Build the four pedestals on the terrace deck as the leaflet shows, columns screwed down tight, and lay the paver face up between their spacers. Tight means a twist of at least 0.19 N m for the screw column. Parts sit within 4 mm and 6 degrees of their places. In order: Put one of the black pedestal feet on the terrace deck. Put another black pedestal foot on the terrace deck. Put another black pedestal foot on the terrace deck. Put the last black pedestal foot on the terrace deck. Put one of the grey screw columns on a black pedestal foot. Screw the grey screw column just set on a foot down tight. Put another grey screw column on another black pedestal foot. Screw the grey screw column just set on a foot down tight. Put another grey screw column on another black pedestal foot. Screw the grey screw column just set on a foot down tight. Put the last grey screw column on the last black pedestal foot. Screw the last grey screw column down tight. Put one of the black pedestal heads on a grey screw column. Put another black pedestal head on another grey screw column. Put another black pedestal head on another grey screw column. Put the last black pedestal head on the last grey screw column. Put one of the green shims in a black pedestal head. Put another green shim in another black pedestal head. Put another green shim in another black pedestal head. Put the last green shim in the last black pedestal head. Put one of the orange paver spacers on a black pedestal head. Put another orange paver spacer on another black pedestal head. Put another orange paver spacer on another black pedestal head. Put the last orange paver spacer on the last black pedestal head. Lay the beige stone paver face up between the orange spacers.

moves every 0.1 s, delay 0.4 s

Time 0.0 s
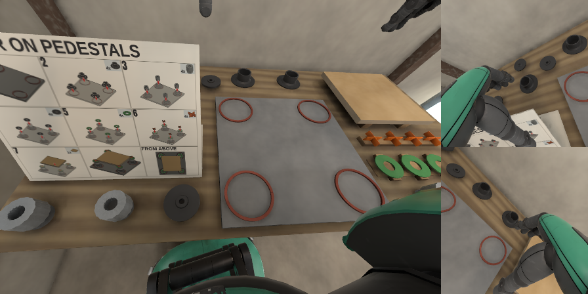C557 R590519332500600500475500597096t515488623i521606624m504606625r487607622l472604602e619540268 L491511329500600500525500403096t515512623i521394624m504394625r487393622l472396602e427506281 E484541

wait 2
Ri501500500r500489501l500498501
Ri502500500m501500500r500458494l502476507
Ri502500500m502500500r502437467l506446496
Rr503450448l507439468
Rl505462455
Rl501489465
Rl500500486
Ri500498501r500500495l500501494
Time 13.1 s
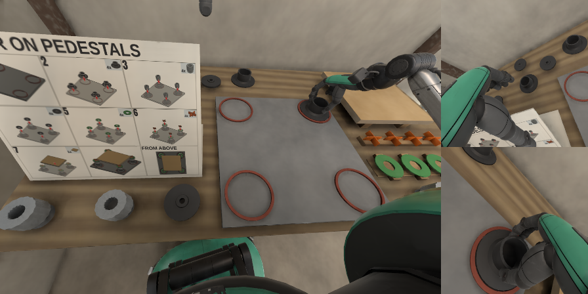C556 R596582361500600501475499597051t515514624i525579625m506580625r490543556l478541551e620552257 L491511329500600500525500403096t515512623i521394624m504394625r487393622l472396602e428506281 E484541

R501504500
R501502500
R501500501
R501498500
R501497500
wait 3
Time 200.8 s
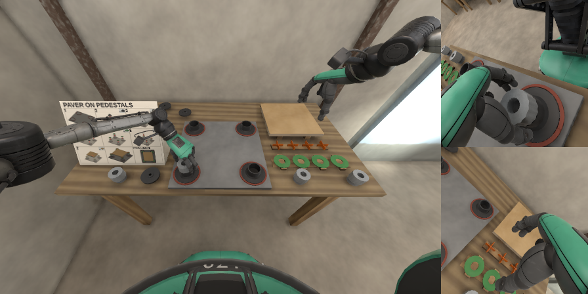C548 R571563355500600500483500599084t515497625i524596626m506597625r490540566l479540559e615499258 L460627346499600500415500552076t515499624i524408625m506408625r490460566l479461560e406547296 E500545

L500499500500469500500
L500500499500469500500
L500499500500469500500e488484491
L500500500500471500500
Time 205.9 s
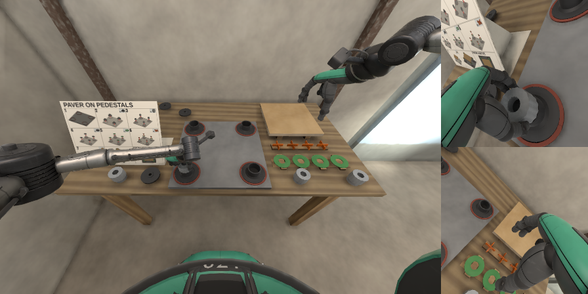C548 R571563355500600500483500599084t515497625i524596626m506597625r490540566l479540559e615499258 L460627346500600500572500431050t516486624i523421625m506422625r490460559l479461554e404556293 E500545

L501505500500521500500
L501505500500521500500
L501505500500521500500t497466491r500499499l500499499
L501505500500521500500e489492492
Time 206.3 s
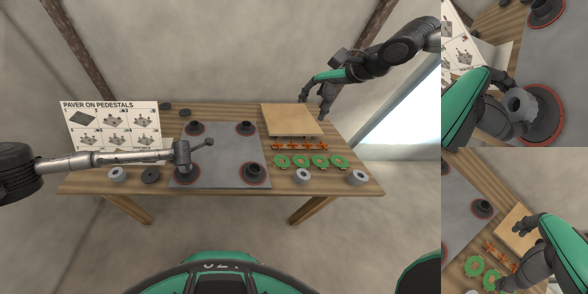C548 R571563355500600500483500599084t515497625i524596626m506597625r490540566l479540559e615499258 L460628346500600500551500414049t518486624i523420625m505422625r490459557l479460552e399553290 E500545

L501505499499521500500
L501505499499521500500
L501505499500521500500
L501505499500521500500t497466491i499518497
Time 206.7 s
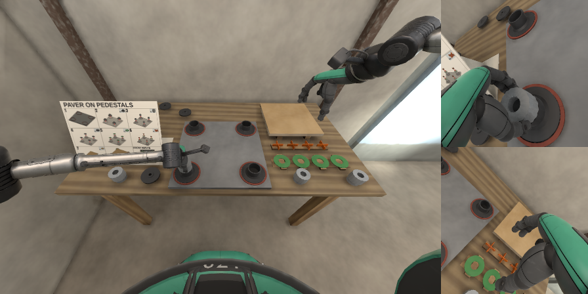C548 R571563355500600500483500599084t515497625i524596626m506597625r490540566l479540559e615499258 L460628346500600501525501403049t517486624i523420625m505422625r490458556l478459551e394550286 E500545

L501505499499521499500
L500505499499520499500
L500505499500520500500e495491497
L500505499500520500500
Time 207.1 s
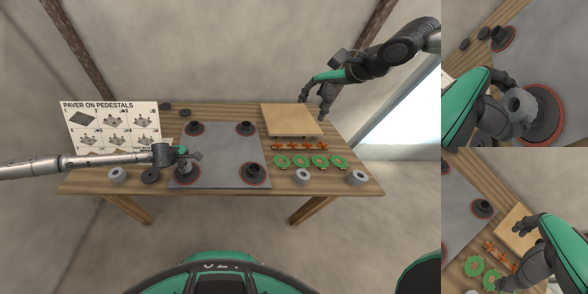C548 R571563355500600500483500599084t515497625i524596626m506597625r490540566l479540559e615499258 L460628346499600500496500400049t517486624i524421625m505422625r490457556l478458551e389547283 E500545

L500504499500521500500
L499504499499521500500
L499505499499520500500
L499505499500518500500
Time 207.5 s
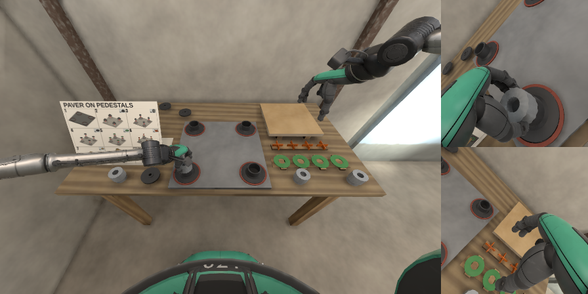C548 R571563355500600500483500599084t515497625i524596626m506597625r490540566l479540559e615499258 L460628346500600500468500405049t514486624i524421625m506422625r490457556l478458551e387544281 E500545

L500505499500515500500
L500505499499511500500t501466492m500516496
L499505499499507500500
hold
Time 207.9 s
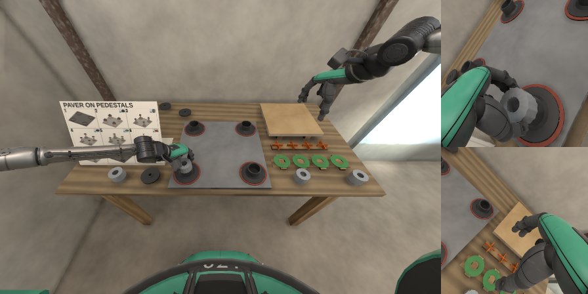C548 R571563355500600500483500599084t515497625i524596626m506597625r490540566l479540559e615499258 L460628346500600500443500418049t513486624i525421625m506421625r490457556l478458551e386540281 E500545

L500505499500502501500
hold
hold
L500505499499504500500
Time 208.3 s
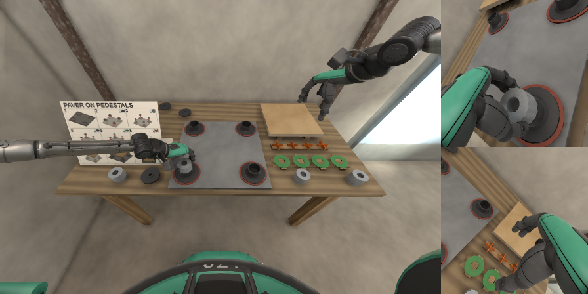C548 R571563355500600500483500599084t515497625i524596626m506597625r490540566l479540559e615499258 L460628346501600500430501428049t514486624i524421625m505422625r490457556l478458551e387536283 E500545

L499505499499507500500
L499506498500511500500e502500503
L500506498500514500500
L500506499499516501500
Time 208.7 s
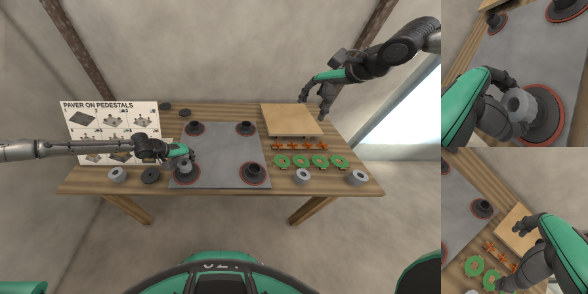C548 R571563355500600500483500599084t515497625i524596626m506597625r490540566l479540559e615499258 L460628346500600501430500429049t514486624i524421625m505422625r490457556l478458551e387536283 E500545

L499506499499519501500
L499506498499520500500
L499506498500520500500
L499506499500520500500
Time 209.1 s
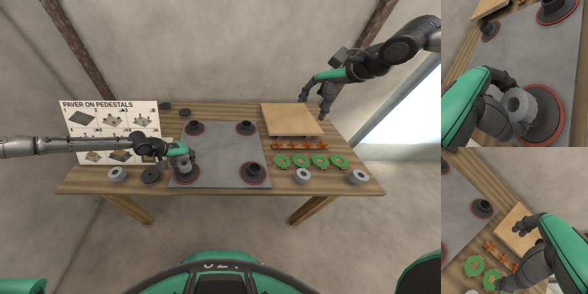C548 R571563355500600500483500599084t515497625i524596626m506597625r490540566l479540559e615499258 L460627346500600501421501439049t515486624i524421625m505422625r490457556l478458551e388535284 E500545

L500506499499520500500
L500506498499520500500
L500506498499520500500
L500506499499520500500e511507509
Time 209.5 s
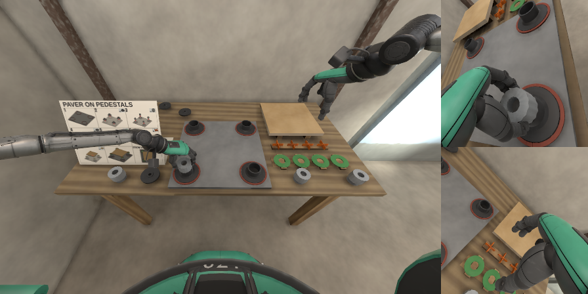C548 R571563355500600500483500599084t515497625i524596626m506597625r490540566l479540559e615499258 L460627346500600501408500462049t515486624i524421625m505422625r490457556l478458551e388539284 E500545

L500506499500520500500
L499506499500520500500
L500506499499520500500
L500506499499520501500
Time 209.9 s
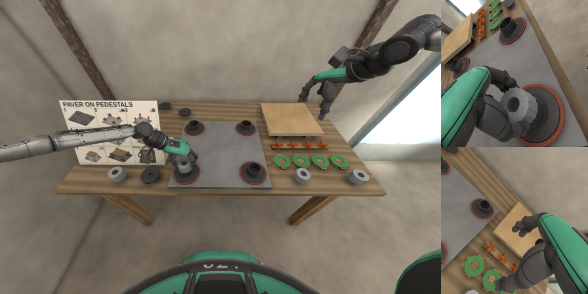C548 R571563355500600500483500599084t515497625i524596626m506597625r490540566l479540559e615499258 L460627346500600500401500488049t515486624i525421625m505422625r490457556l478458551e391543286 E500545

L500506499499520501500
L499506499500520500500e517503511
L499506499500520500500
L499506499500520501500
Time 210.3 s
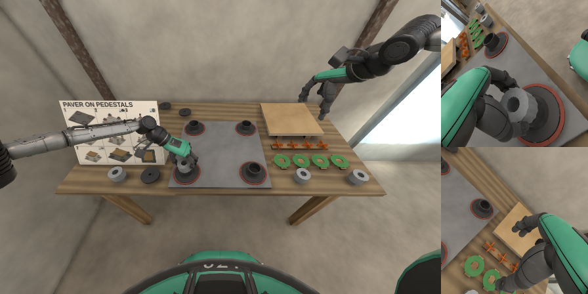C548 R571563355500600500483500599084t515497625i524596626m506597625r490540566l479540559e615499258 L460627346501600501401501516049t515486624i525421625m505422625r490457556l478458551e396545290 E500545

L500506499499520501500
L499506499499520500500
L499506499500520500500
L499506499500520501500
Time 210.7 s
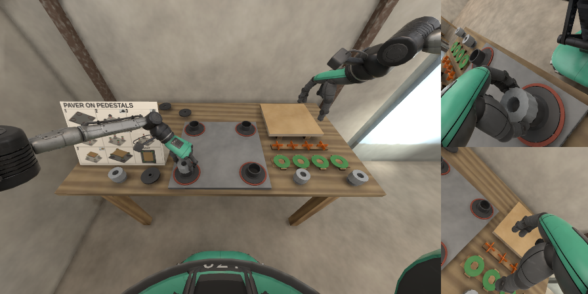C548 R571563355500600500483500599084t515497625i524596626m506597625r490540566l479540559e615499258 L460628346501600501409500542049t515486624i525421625m505422625r490457556l478458551e402547294 E500545

L499506499499520501500
L499507500499518501500
L499507500500516501500e516500508
L499506499500513500500
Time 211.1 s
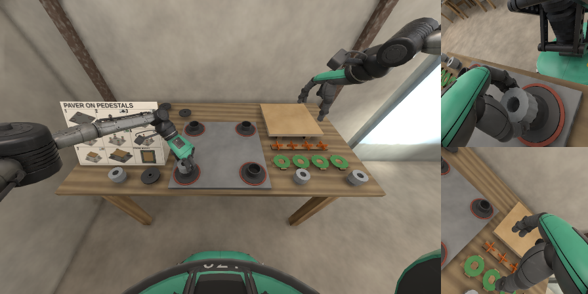C548 R571563355500600500483500599084t515497625i524596626m506597625r490540566l479540559e615499258 L460628346501600501424500565049t515486624i525421625m505422625r490457556l478458551e408548298 E500545

L499506499500509500500
L499506499500505501500
hold
hold
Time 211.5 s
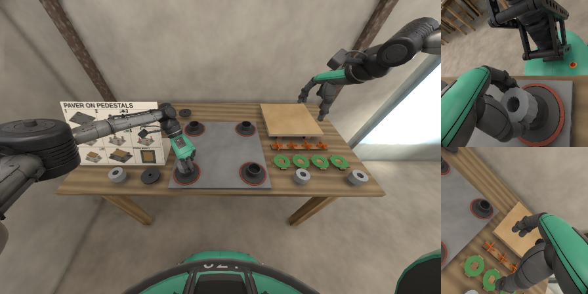C548 R571563355500600500483500599084t515497625i524596626m506597625r490540566l479540559e615499258 L460628346500600500443500582049t516486624i524421625m505422625r490457556l478458551e415548301 E500545

hold
L499505499t499482498i498509499m501508499
L499504499t501500500i500501500m500501500
L499503499t500501500i500499500m500499500
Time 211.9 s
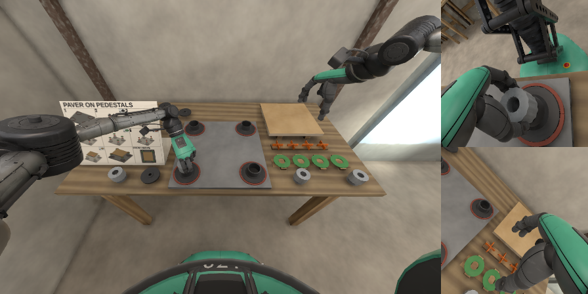C548 R571563355500600500483500599084t515497625i524596626m506597625r490540566l479540559e615499258 L460628346500600500449500586049t515486624i524421625m505422625r490457556l478458551e417548302 E500545

Lt500501500i500498500m500498500
L499502499t500501500i500498500m500498500
Lt500502500i500497500m500497500
Lt500508500i500492500m500491500r500500503l500501503
Lt500512500i500487500m501487500r500501504
Lt500512500i500487500m501487500r500502507l501502506
Lt500507500i499493500l500501503
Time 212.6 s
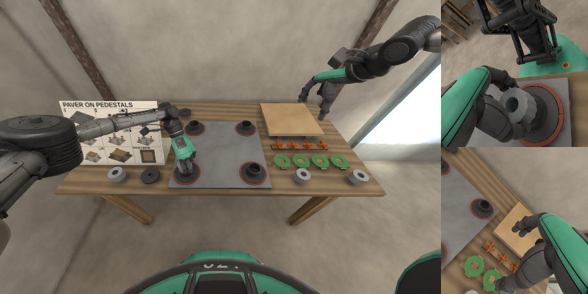C548 R571563355500600500483500599084t515497625i524596626m506597625r490540566l479540559e615499257 L460628345500600500450500586055t515489624i524419625m505420625r490457556l478458551e417548301 E500545

Lr500500503l500500503
Lr500500502l500500502
L500499500r500501503l501501503
L500497500t500499500
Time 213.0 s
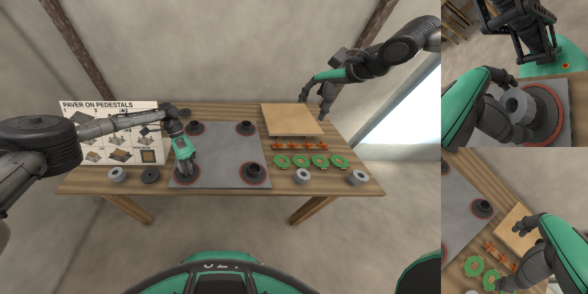C548 R571563355500600500483500599084t515497625i524596626m506597625r490540566l479540559e615499257 L460628345500600500450500586079t515501624i524406626m506407625r490459560l478460554e417548302 E500545

L500494500
L500488500
L500482500
L500476500
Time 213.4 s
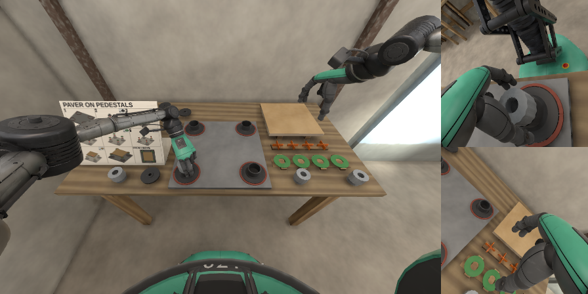C548 R571563355500600500483500599084t515497625i524596626m506597625r490540566l479540559e615499257 L460628345500600500450500587084t515503624i523404626m506404625r490460565l479461559e417548302 E500545

L499473500
L498472499500497500500
L496474498499493500500e486486495
L493480497499489499500
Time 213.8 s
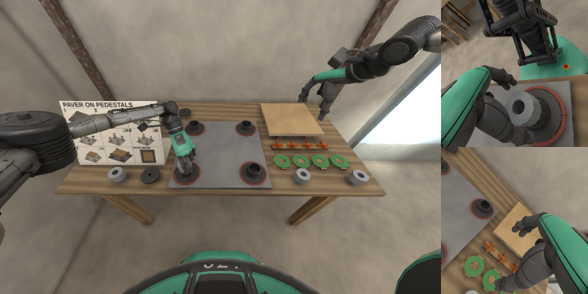C548 R571563355500600500483500599084t515497625i524596626m506597625r490540566l479540559e615499257 L460622345500600500450500587083t515502624i523404626m506404625r490460566l479461559e415545301 E500545

L490487495500486500500
L488491494500484500500
L488491494500483500500
L488491494499483499500
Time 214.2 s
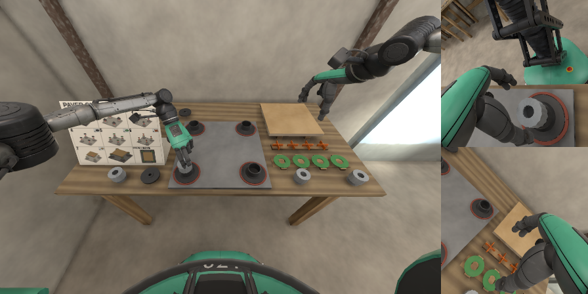C548 R571563355500600500483500599084t515497625i524596626m506597625r490540566l479540559e615499257 L459611345500600500444500583083t515502624i523404626m506404625r490460566l479461559e410540300 E500545

L489492495500483499500e479493484
L488492495500484500500
L488491494500484500500
L488492493500483500500
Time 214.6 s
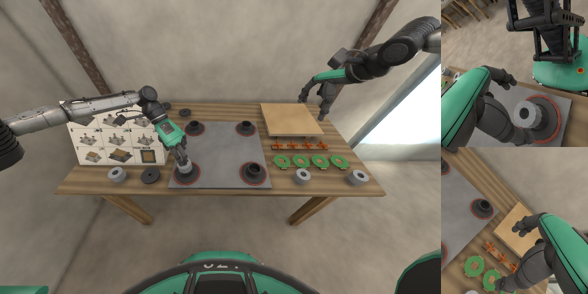C548 R571563355500600500483500599084t515497625i524596626m506597625r490540566l479540559e615499258 L454607343500600500426500567083t515502624i523404626m506404625r490460566l479461559e400538294 E500545

L489492494500483500500
L489492495500483500500
L488492495500484499500
L488492494500484499500
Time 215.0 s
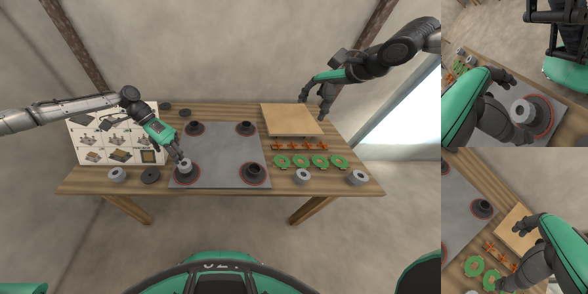C548 R571563355500600500483500599084t515497625i524596626m506597625r490540566l479540559e615499257 L449604340500600500412500547083t515502624i523404626m506404625r490460566l479461559e391535287 E500545

L488492494500483500500
L489492494499483500500
L489492494499484500500
L489492495500484500500
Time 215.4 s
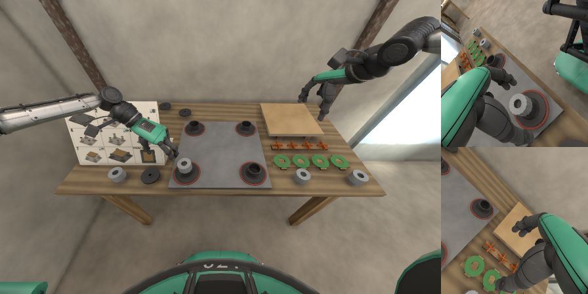C548 R571563355500600500483500599084t515497625i524596626m506597625r490540566l479540559e615499258 L444600338500600500403500524083t515502624i523404626m506404625r490460566l479461559e383534278 E500545

L489492495500483500500
L489492494500483500500
L488492494500483500500
L488492494500484500500
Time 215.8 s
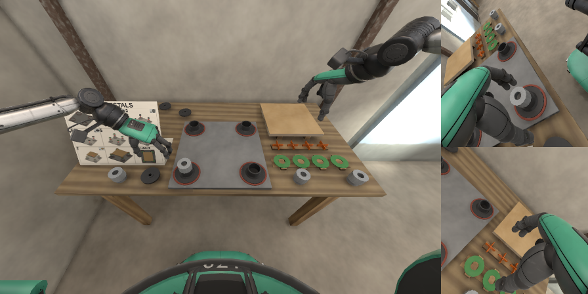C548 R571563355500600500483500599084t515497625i524596626m506597625r490540566l479540559e615499258 L439597336500600500400500499083t515502624i523404626m506404625r490460566l479461559e377532269 E500545

L488492494500484500500
L489492495500483500500
L489491495500483500500
L488491495500484500500
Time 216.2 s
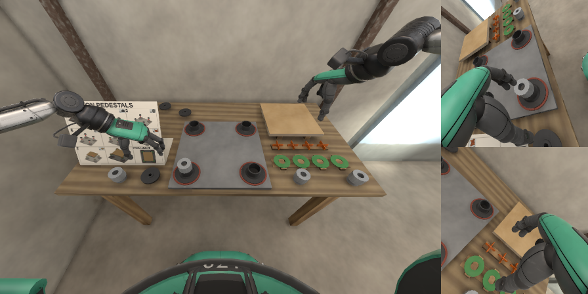C548 R571563355500600500483500599084t515497625i524596626m506597625r490540566l479540559e615499258 L434594334500600500403500474083t515502624i523404626m506404625r490460566l479461559e373532259 E500545

L488492495500484500500
L490493495500486500500
L492494495500488500500
L494495496500490500500
